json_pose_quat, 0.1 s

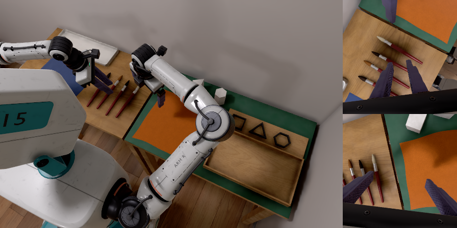R 460 -49 119, 9 16 -98, -39 -90 -18, 128. L 419 112 125, 17 -26 -95, -84 -54 0, 32. Base. Camera 29 -412 959, 39 25 -88, 41 -91 -8
{"right": {"position": [0.460, -0.049, 0.119], "rotation": [0.087, -0.975, 0.205, -0.028], "gripper": 0.128}, "left": {"position": [0.419, 0.112, 0.125], "rotation": [0.074, 0.868, -0.471, 0.137], "gripper": 0.032}, "base": [0.000, 0.000, 0.000]}

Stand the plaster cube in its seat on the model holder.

{"right": {"position": [0.475, -0.061, 0.116], "rotation": [0.037, -0.970, 0.229, -0.076]}, "left": {"position": [0.419, 0.112, 0.126], "rotation": [0.075, 0.868, -0.471, 0.137]}}
